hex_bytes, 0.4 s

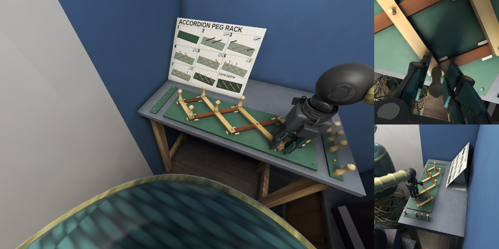R 329 397 246, 0 100 0, 91 0 -42, 32. Base. Camera 435, 0 77 64, 100 0 0

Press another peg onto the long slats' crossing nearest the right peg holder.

8148115EF800800800B79800800800
